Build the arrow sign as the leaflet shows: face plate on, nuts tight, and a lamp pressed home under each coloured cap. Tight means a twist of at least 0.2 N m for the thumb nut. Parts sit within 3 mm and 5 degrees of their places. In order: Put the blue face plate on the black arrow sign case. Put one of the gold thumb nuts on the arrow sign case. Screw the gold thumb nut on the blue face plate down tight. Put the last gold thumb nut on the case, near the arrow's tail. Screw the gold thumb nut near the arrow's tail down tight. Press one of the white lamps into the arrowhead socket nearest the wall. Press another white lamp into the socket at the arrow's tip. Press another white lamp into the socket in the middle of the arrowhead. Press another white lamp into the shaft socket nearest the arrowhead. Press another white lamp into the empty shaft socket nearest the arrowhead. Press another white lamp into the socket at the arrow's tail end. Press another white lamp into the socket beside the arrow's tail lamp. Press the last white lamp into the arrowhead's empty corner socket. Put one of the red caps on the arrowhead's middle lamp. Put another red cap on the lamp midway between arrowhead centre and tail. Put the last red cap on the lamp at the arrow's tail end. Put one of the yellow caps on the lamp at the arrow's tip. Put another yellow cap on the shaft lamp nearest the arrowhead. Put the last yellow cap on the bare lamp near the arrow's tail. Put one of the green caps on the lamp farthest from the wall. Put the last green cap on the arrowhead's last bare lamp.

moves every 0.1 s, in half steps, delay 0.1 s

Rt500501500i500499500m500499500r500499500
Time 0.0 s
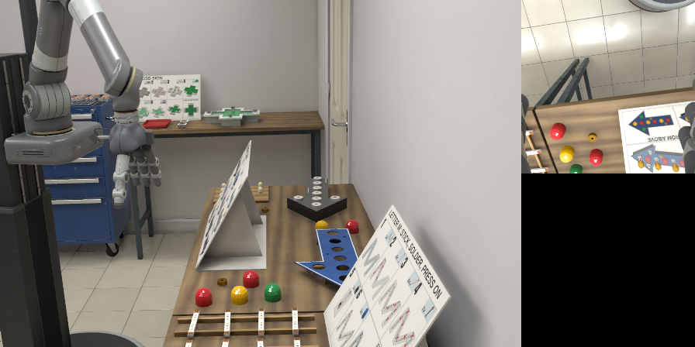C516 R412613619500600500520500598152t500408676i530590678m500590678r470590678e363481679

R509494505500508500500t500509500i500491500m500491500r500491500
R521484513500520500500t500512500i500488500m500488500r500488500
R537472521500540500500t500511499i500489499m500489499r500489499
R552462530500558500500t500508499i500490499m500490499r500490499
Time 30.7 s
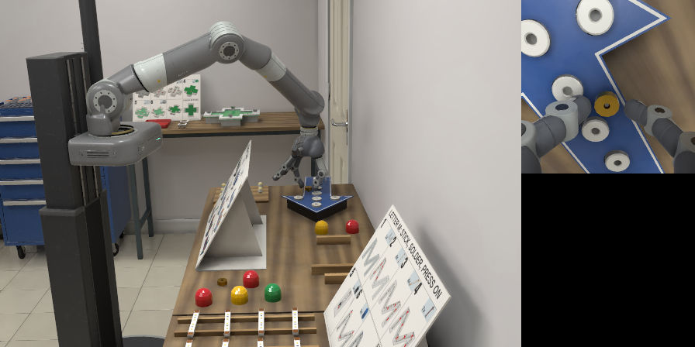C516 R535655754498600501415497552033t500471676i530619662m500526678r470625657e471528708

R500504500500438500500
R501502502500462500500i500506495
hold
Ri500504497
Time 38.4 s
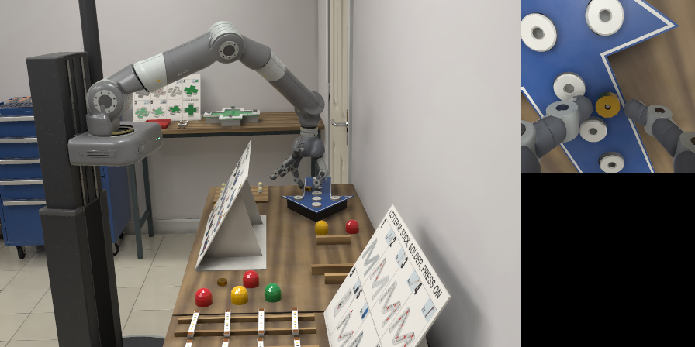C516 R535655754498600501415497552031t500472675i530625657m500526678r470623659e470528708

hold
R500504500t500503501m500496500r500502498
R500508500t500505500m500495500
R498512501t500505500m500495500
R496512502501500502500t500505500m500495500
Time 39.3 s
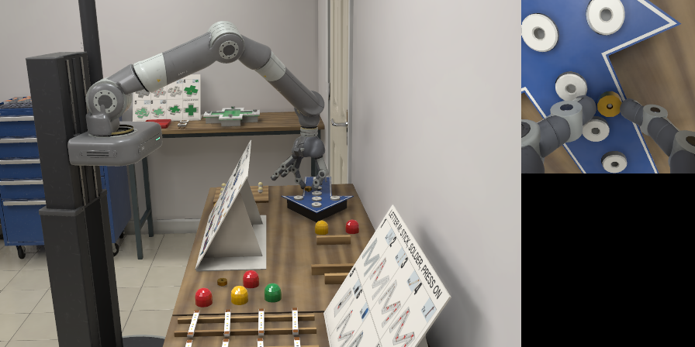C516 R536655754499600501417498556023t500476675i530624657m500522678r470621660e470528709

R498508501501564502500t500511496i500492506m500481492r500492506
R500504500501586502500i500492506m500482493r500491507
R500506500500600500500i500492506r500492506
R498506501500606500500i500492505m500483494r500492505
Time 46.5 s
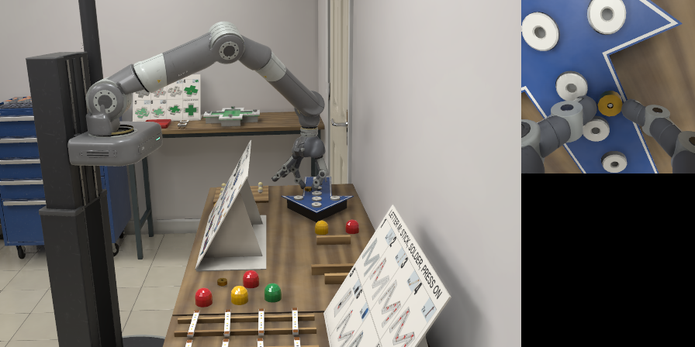C516 R536655754499600501417498556024t500477675i530622660m500524678r470621660e471528708

R497508499503574501500i500499501r500500499
R495506498501594502500t500503499i500498502m500492498r500499501
R496506500501606502500t500504499i500497502m500492498r500498501
R496506500501610502500t500505499i500496503m500491497r500499501
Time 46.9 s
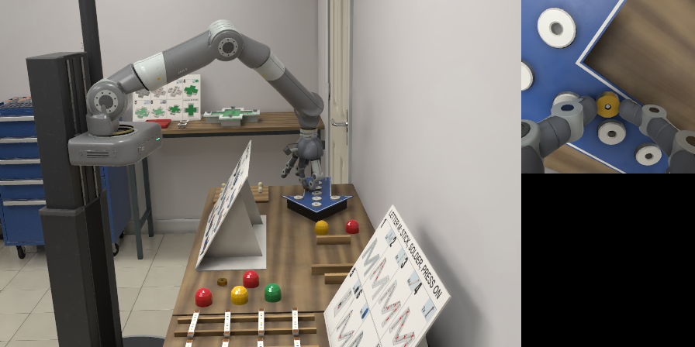C516 R536656754499600503453497588020t500477675i530620661m500520677r470618663e470526711

R496506500501610502500t500505499i500496503m500491497r500498502
R496504502500608500500t500507498i500493505m500489496r500494504e485486541
R496504502500608500500t500508498i500493505m500488496r500496503
R496504502501610502500t500509498i500493505m500487496r500496503
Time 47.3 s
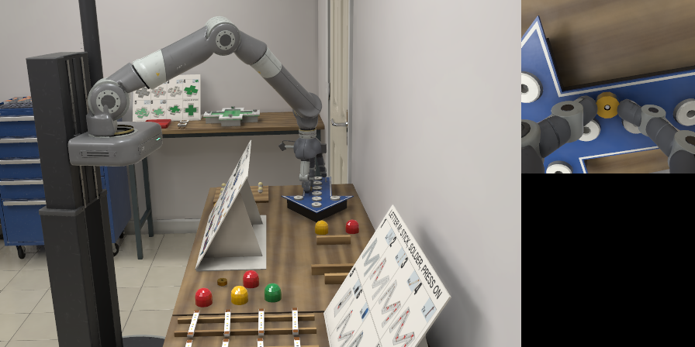C516 R536656754501600503532497595019t500477675i530615665m500519677r470615665e467523718

R498504501501614502500t500510497i500494504m500486495r500494504
R497504503500614500500i500495503m500485495r500495503
R497504503500614500500t500511496i500496502m500484494r500496502
R499504503500614500500i500496502m500483494r500495503
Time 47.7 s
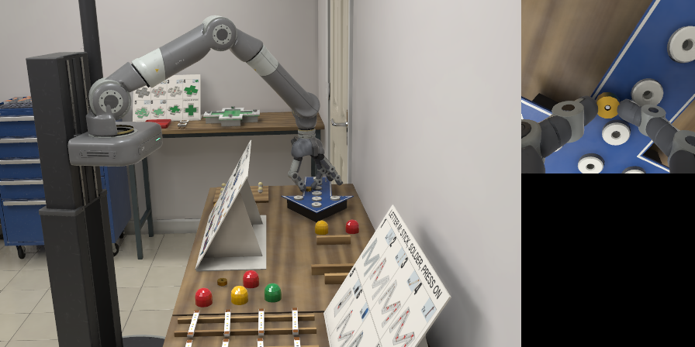C516 R535656754503600501596497529019t500478675i530606671m500519677r470608670e464522727

R499504503500614500500i500495503r500493504
R499504503500614500500i500494503r500493504
R500504504500614500500
R502502504498614501500i500496502r500496502
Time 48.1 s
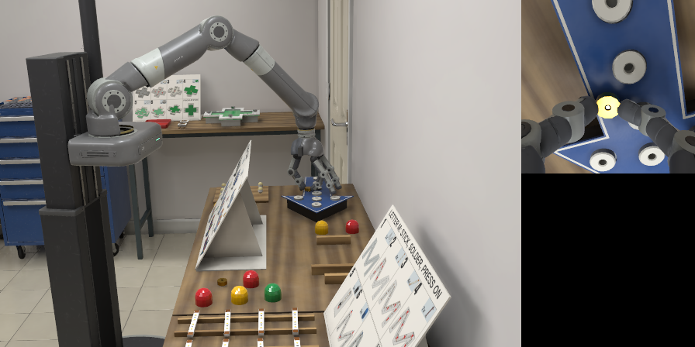C516 R535656754502600499585498447018t500478675i530600674m500519677r470601674e461522737

R501502502498614501500i500496501
R501504502499614498500
R501502502499614498500i500497501r500498501
R501502502500614500500
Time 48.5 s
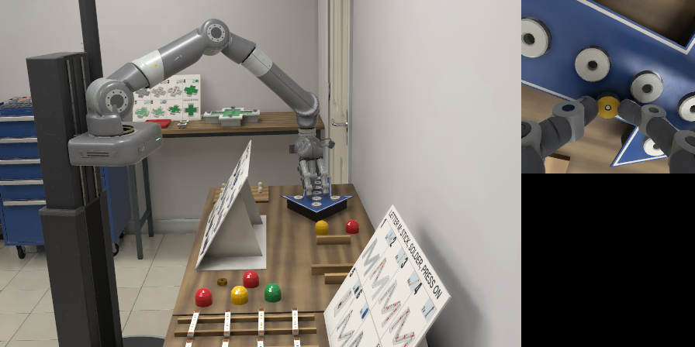C516 R535656754500600497515497401018t500478675i530595676m500519677r470598675e458526746

R503504501500614500500
R502502499500614500500
R500502500498608501500
R500502500497588499500
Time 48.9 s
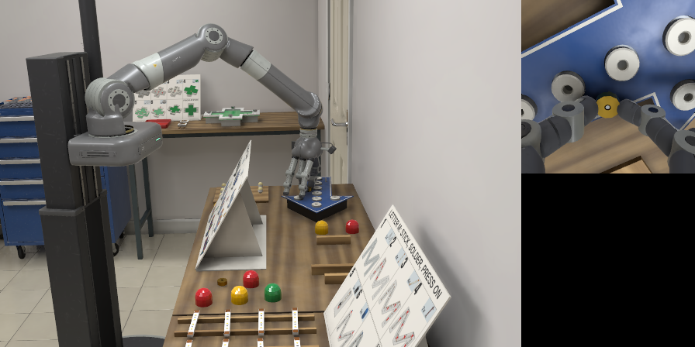C516 R535656754497600499436497423018t500478675i530594676m500519677r470597676e455531754

R502504499499564498500
R502504499500534500500
hold
hold
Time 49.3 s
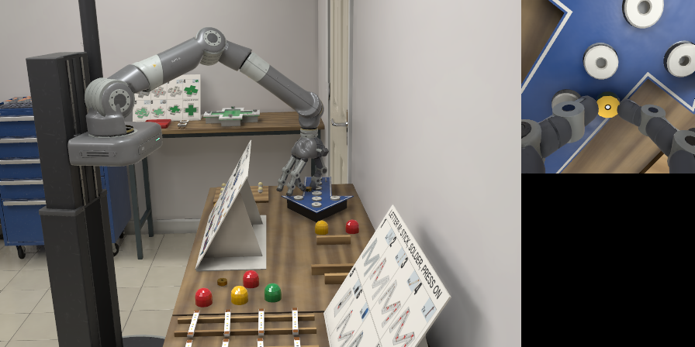C516 R535656754497600499412497453018t500478674i530594676m500519677r470597676e454534758

R499502498t500507498m500488496r500499500
R499500498t500502499m500496499r500499500
R499496498t500499500m500501500r500501500
R500496500500498500500t500498500m500502500r500501500
R502496499500480500500t500497500m500504500
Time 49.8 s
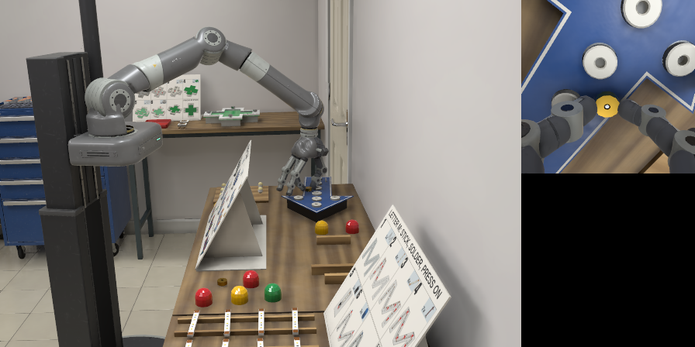C516 R535656754497600499412497452021t500477675i530594676m500520677r470597676e454533758

R502496499500454500500
R500498500500426500500m500502500
R500498500501406497500t500498500
R498498501502396499500
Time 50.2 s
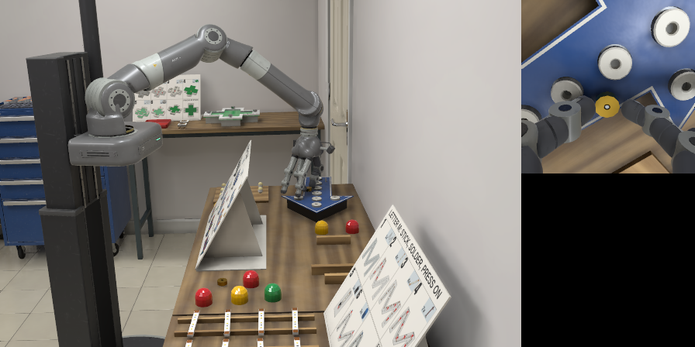C516 R535655754498600498440497420025t500475674i530594676m500524677r470597676e455531755

R500498500500394500500i500507497m500501500r500506497
R502498499500394500500t500498501i500518490m500502501r500515491
R500498500500394500500i500520489r500520487
R499498498500396500500t500498501i500518488m500502500r500518487
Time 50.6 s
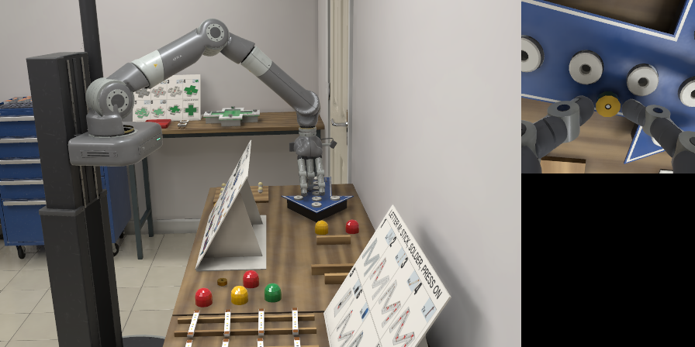C516 R535655754501600497518497402028t500473675i530606671m500525678r470606671e457526748

R500498500502396499500i500513490r500513490
R500498500502394499500i500509492m500501500r500508493
R499500498500394500500i500506495r500505496
R500500500500396500500
